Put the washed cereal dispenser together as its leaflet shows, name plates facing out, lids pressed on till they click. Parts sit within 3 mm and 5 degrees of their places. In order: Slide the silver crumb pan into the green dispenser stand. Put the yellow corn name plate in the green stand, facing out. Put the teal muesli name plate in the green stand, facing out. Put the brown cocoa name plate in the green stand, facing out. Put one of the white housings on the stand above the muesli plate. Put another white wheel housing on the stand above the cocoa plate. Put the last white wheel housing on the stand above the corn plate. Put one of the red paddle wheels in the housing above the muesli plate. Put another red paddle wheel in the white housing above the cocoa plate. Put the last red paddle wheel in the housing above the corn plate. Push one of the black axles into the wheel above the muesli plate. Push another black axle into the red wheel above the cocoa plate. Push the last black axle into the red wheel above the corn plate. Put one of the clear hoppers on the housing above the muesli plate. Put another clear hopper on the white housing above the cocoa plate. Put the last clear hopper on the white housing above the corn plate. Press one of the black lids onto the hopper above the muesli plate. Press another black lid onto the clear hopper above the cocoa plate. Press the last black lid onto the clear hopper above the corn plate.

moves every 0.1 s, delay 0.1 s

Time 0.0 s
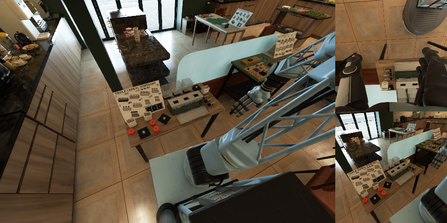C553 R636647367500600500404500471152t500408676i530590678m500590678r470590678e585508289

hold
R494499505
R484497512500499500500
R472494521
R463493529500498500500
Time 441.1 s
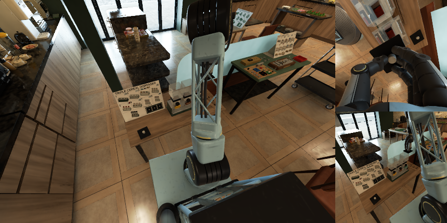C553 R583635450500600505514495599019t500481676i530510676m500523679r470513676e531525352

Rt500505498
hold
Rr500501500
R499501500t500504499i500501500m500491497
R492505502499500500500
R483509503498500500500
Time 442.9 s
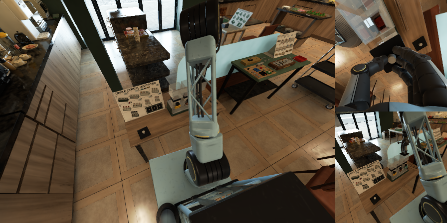C553 R571645452500600500515500599019t500480676i530512677m500523679r470514677e526529356

hold
R500501500
R500502500
R500503500
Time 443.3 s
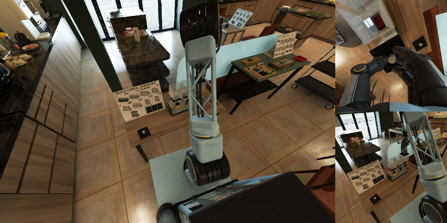C553 R571645452500600500515500599019t500480676i530512677m500522679r470514677e526529357

R500503500
R500504500
R500505500
hold
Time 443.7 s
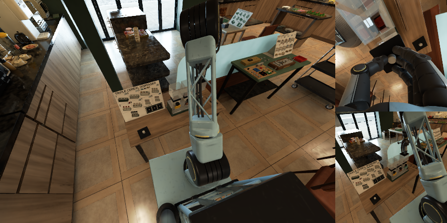C553 R571645452500600500515500599019t500480676i530512677m500522678r470514677e526530357

R500505500i500499500r500499500
Rt500507498
Rm500491498
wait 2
R500503500
R500502500
R500500500
Rt500505499m500493499
R500500501t500502499m500498499
Rt500500499m500500499
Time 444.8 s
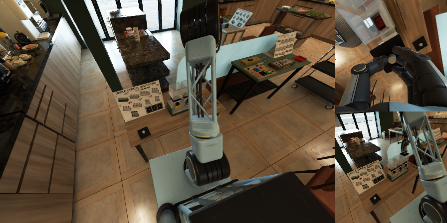C553 R571645452500600500515500599019t500480676i530511677m500523679r470513677e526529356

Rt500499500i500501500m500501500r500501500
Rt500499500i500502500r500502500
Rt500499500m500501500
Rt500497500i500504500m500503500r500504500
Rt500493499i500509500m500506499r500509500
Rt500488500i500515501m500508500r500513501
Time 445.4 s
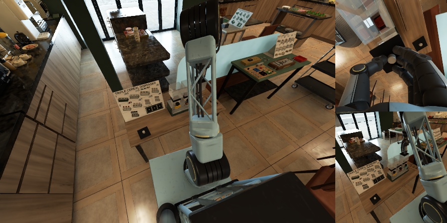C553 R571645452500600500515500599024t500478676i530513677m500525679r470515677e526530357

Rt500492500m500505500
Rt500496500m500502500
Rm500499499
R500499499i500502500m500498500
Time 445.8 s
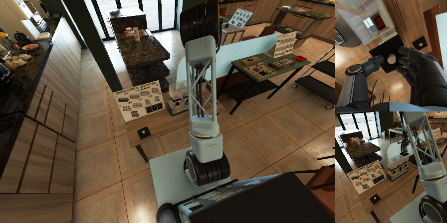C553 R571645452500600500515500599039t500469676i530527678m500531678r470527678e526530357

R500492499i500501500m500498500r500501500
R500485500
R501482500
R501484500
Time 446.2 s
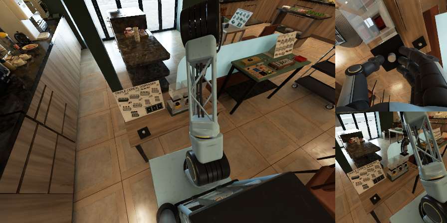C553 R571642452500600500515500599037t500469676i530528678m500529678r470528678e527528355

R500487500
R500491500
R500495500
hold
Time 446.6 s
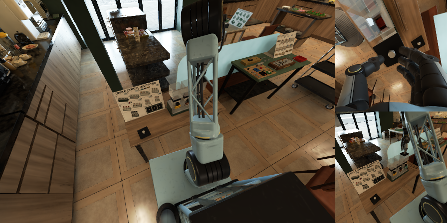C553 R571637452500600500515500599037t500469676i530528678m500529678r470528678e527527354

R500500500
hold
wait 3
R490498493t500497500i500503500m500503500r500503500e491496493
R478497484
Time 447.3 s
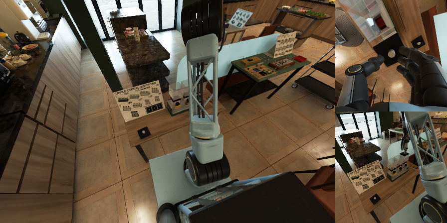C553 R571636452500600500515500599037t500469676i530528678m500529678r470528678e527527354

R466496475500499499500m500502500
R459497470
R455500467500499500500
R454503466500499500500
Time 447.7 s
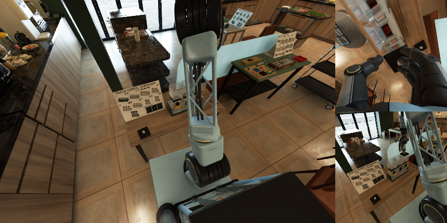C553 R559635443501600500514500599042t500466676i530531678m500531678r470531678e521520344

R454504466500498500500
R454505466500498500500
R454505466
R454506466500499500500e490488470
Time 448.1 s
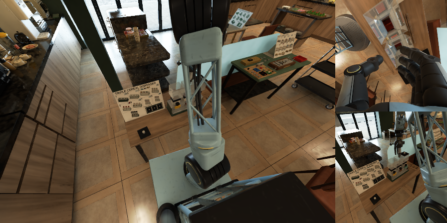C553 R539637429501600501512499599042t500466676i530531678m500531678r470531678e516513329

R454506466
R454506466500499500500
R455508466500498500500
R455511467
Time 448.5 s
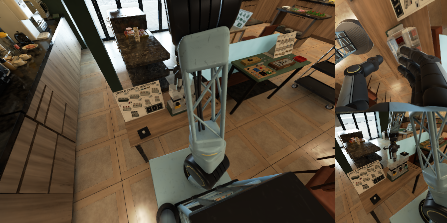C553 R520640414501600502511498599042t500466676i530531678m500531678r470531678e513508316

R456517468500499501500
R458524470500499501500
R462531472
R465536474500499500500
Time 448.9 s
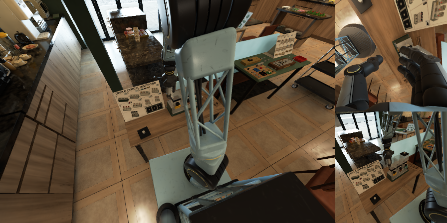C553 R501647401501600503509497600042t500466676i530531678m500531678r470531678e511506309

R467540476e475509505
R469541477500499501500e473511507
R469542477501499501500
R470542477501499501500
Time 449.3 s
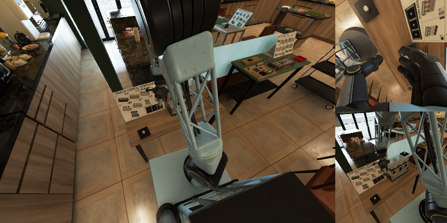C553 R487663390501600503508497600042t500466676i530531678m500531678r470531678e500510311

R470542476
R469542477500499501500
R469542477
R469542477501499501500
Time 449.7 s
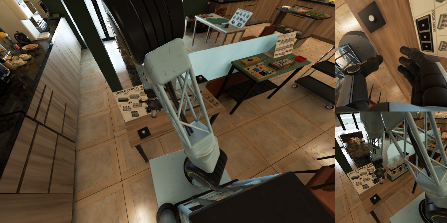C553 R474681381501600503507496600042t500466676i530531678m500531678r470531678e488516315

R469542477
R469542477
R470541478500499501500
R471539479
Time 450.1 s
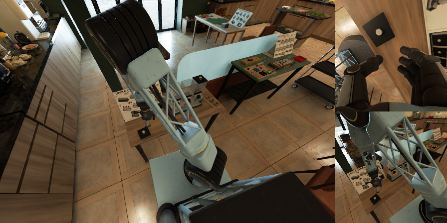C553 R461699371501600504506496600042t500466676i530531678m500531678r470531678e475526320

R474534481501499501500
R479527484
R486518489
R492511494
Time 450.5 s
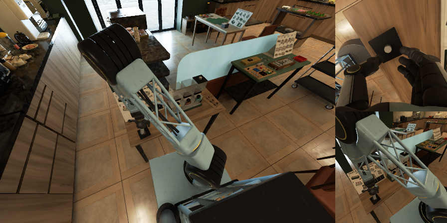C553 R450714363501600505504495600042t500466676i530531678m500531678r470531678e464536323

R496505497
hold
hold
hold
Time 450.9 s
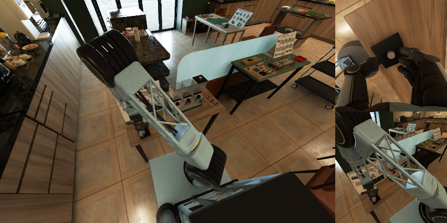C553 R448717361501600505504495600042t500466676i530531678m500531678r470531678e462539324

hold
hold
hold
R499508500500499500500
R497515499
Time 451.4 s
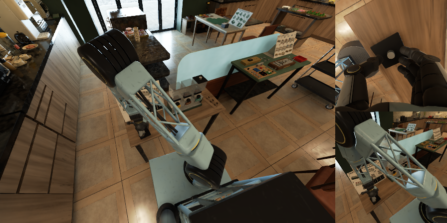C553 R448717361501600505504495600042t500466676i530531678m500531678r470531678e462538324

R498516499
R499511499
R500505500
hold
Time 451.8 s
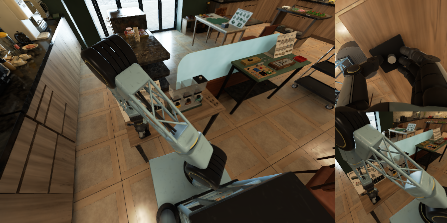C553 R447722361501600505503495600042t500467675i530531678m500531678r470531678e460543328

Rt500502501i500496500m500496500r500497500
Rt500506501i500493500m500493500r500493500
Rt500509501i500490500m500490500r500490500
Rt500511500i500489500m500489500r500489500
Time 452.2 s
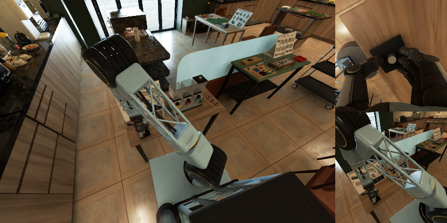C553 R447723361501600504503496600038t500468676i530528678m500528678r470529678e460543328

Rt500513500i500495500m500499500r500495500
Rt500508499i500495500r500495500
Rt500506500i500496500r500496500
Rt500502499i500499500m500497499r500499500
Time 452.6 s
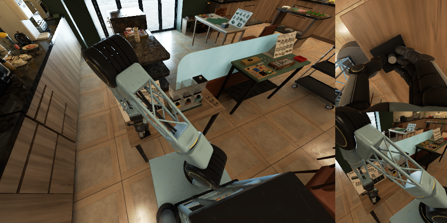C553 R447722361500600504503496600026t500476676i530519678m500525679r470520678e460543329

Rt500510497i500497499m500492498r500497499
Rt500518493i500493497m500488497r500493497
Rt500524489i500489495m500485495r500490495
R501498500t500519492r500492497
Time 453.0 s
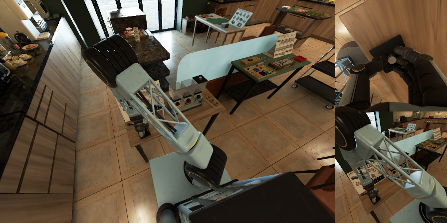C553 R447723361501600504503496600019t500481675i530515677m500523678r470515677e460543328

R501490500t500516493i500495498m500484495
R500485500t500513495i500499500
R500486500t500511496i500500501m500481495
R500491500t500510496i500501501m500482495r500501501
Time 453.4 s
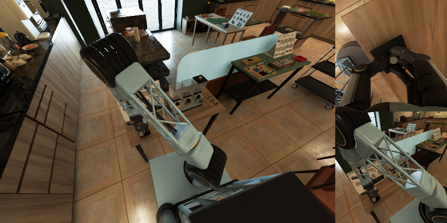C553 R447719361500600505504495600018t500485673i530507674m500526679r470508674e461540326

Rt500509497i500501501
Rt500508497i500501501m500485496
Rt500507498i500502501m500486496r500502501
Rt500506498i500502501m500487497
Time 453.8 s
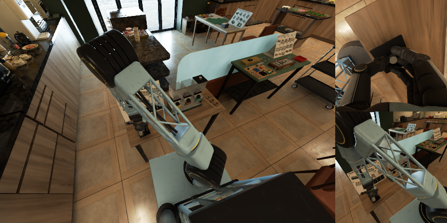C553 R447717361500600505503495600018t500484674i530508675m500526679r470508675e461539324

Rt500504498i500503501m500488496r500503501
Rt500504499m500489497
Rt500503499i500503501r500503501
Rm500488497
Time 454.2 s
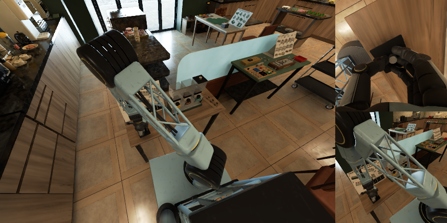C553 R447717361501600505503495600019t500483675i530510676m500525679r470511676e461539324

Rm500489497
hold
R504495502
R510486507
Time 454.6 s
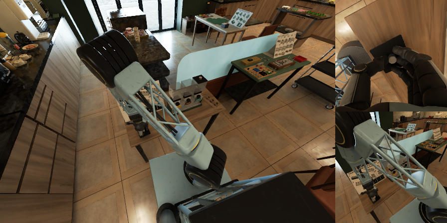C553 R447717361501600505503495600019t500482675i530512677m500524679r470513676e461539324

R517475512
R524466517
R528461519
R529459521499501500500
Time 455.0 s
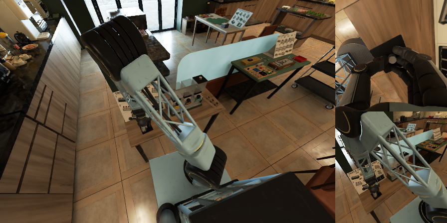C553 R455706367500600505503495600019t500482675i530512677m500524679r470513676e469532322

R529458522e528475486
R530458521
R529458520500501499500
R530458521
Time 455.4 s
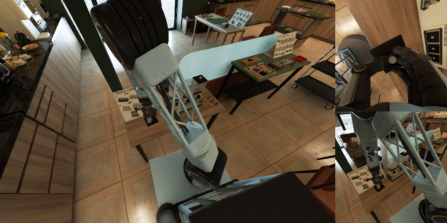C553 R468688375499600505504495600019t500482675i530512677m500524679r470513676e482520317

R529458522
R529458522
R529458521500501499500
R529458522
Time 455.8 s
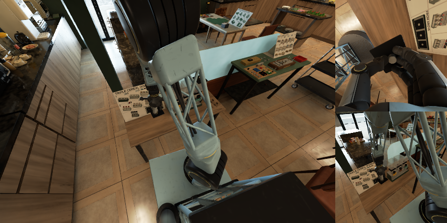C553 R480670384500600505505495600019t500482675i530512677m500524679r470513676e495512311

R530458522
R530458522
R529458521
R529459521500501500500
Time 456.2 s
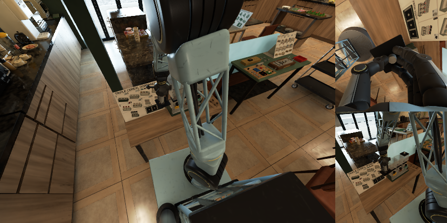C553 R492652393500600505506495600019t500482675i530512677m500524679r470513676e507506306

R528464521
R527473520500501499500
R522483517
R517492512
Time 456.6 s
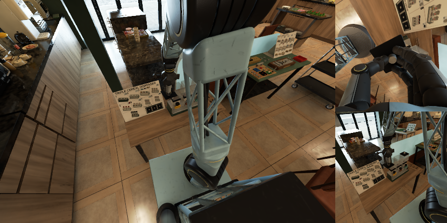C553 R504639401500600505507495600019t500482675i530512677m500524679r470513676e515504304

R515495511
R516496511e497502506
R523496516500501500500
R532497523
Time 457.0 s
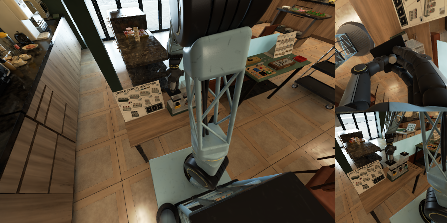C553 R511637406500600505507495600019t500482675i530512677m500524679r470513676e516504306

R541498529
R544499532500501500500
R545500532
R545500532501501500500
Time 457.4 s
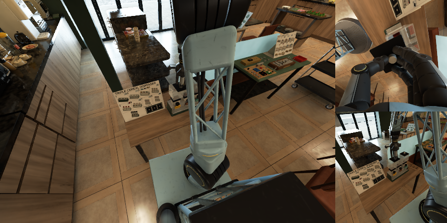C553 R528636419500600504509496600019t500482675i530512677m500524679r470513676e515507315

R545500531501501500500
R544500531e503514532
R540500528500501499500
R533500523
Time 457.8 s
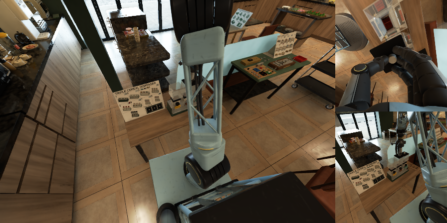C553 R546636432500600504510496599019t500482675i530512677m500524679r470513676e517513329

R524499517501501500500
R516499511
R509500506
hold
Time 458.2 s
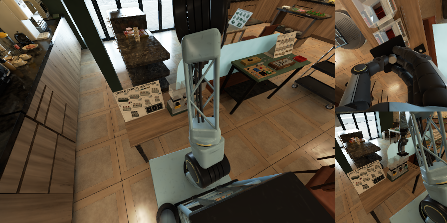C553 R556636438500600505511495599019t500482675i530512677m500524679r470513676e520517337

hold
hold
hold
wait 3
R491504501
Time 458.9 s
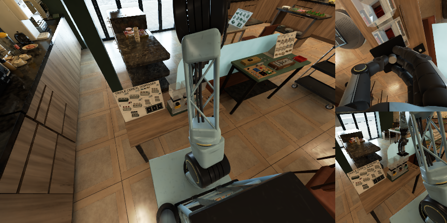C553 R556636439500600505511495599019t500482675i530512677m500524679r470513676e520517338

R483509502
R477512502
R477512502
R483510501
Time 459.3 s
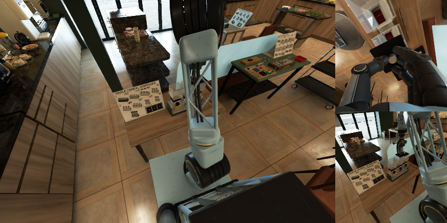C553 R550639439500600505511495599019t500482675i530512677m500524679r470513676e518518338

R490510501
R496509500
R499507499
R500504499
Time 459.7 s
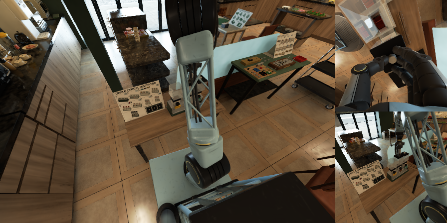C553 R545644440500600505511495599019t500482675i530512677m500524679r470513676e515519340

hold
hold
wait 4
R500501500
R500502500
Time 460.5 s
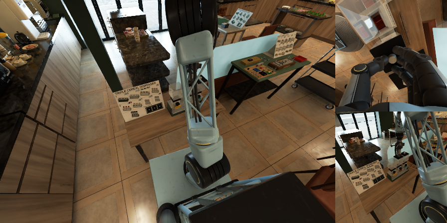C553 R545645440500600505511495599019t500482675i530512677m500524679r470513676e515519340

R500503500
R500502500
R500503500
R500504500
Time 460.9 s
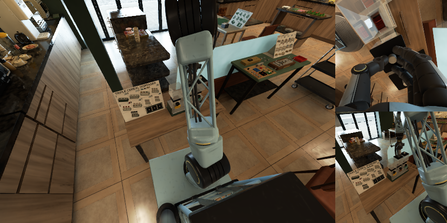C553 R545645440500600505511495599019t500482675i530512677m500524679r470513676e515519341

R500504500
Rt500504499m500489496
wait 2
Rt500505498i500499500m500488496r500499500
hold
R500504500
Rt500506498
Ri500499500
R500502500t500507498m500487496r500499500
R500501500
R500500500
R500499500t500505499m500491497
Rt500502499m500497499
R500499500t500500499m500501500r500501500
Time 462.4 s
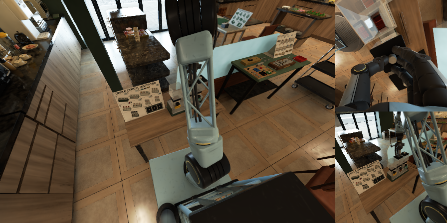C553 R545646440500600505511495599020t500481675i530511676m500524679r470511676e515520340

Rt500499500i500501500
Rt500499500i500502500r500502500
Rt500499500m500501500r500502500
Rt500497500i500504500m500503500r500504500
Rt500492500i500510501m500506500r500510501
Rt500490500i500515501m500507499r500514501
Rm500504499r500512501
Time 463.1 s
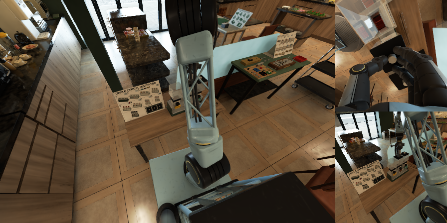C553 R545645440500600505511495599027t500478675i530515677m500528679r470516677e515519340

Ri500508501m500501500
Rm500498500
R500499500
R500493500m500497499
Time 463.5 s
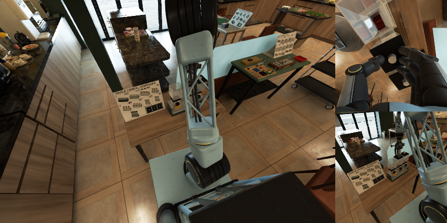C553 R545645440500600505511495599038t500470675i530527678m500532678r470528678e515519340

R500486500m500498500
R500482500
R500482500
R500486500
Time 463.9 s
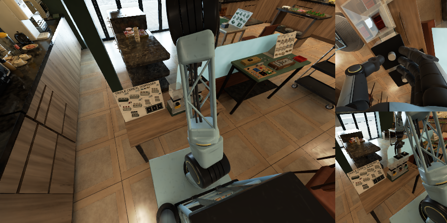C553 R545641440500600505511495599036t500470675i530528678m500529678r470528678e516518338

R500491500
hold
hold
hold
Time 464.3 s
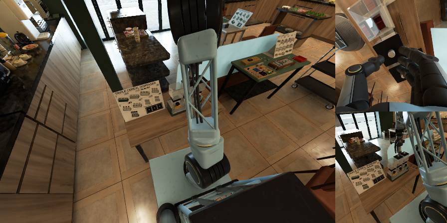C553 R545636440500600505511495599036t500470675i530528678m500529678r470528678e516517337

hold
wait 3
R500495500
R500491500
R501492499
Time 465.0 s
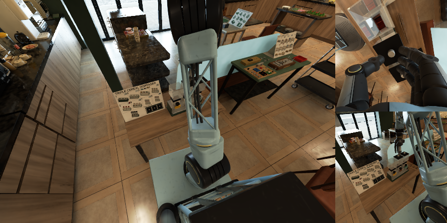C553 R545635440500600505511495599036t500470675i530528678m500529678r470528678e516517336

hold
R500500500
Re496501500
hold
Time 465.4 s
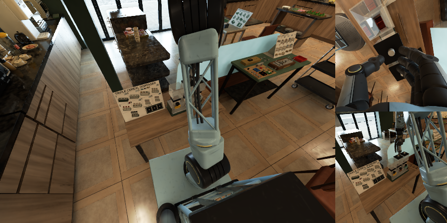C553 R545634440500600505511495599036t500470675i530528678m500529678r470528678e517516335

hold
hold
B501500500
B509500500
B522500500
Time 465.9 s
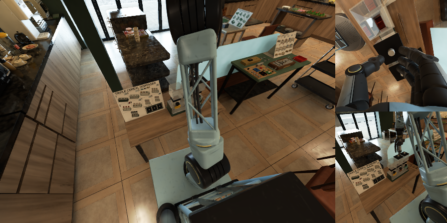C553 R545634440500600505511495599036t500470675i530528678m500529678r470528678e516516336

B532500500
B530500500
B517500501
hold
